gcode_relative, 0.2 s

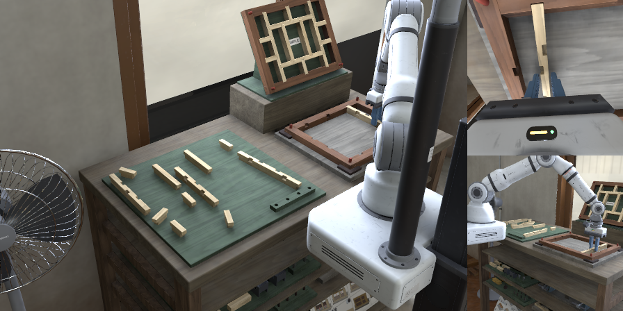R 513 -487 45, 0 0 -100, 0 100 0, 23. Camera -490 996 996, 65 -53 -54, -63 -78 1

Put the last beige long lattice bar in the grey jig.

G91 G1 X0.1 Y8.7 Z24.4 A-0.4 B-0.2 C0.4 S26.3
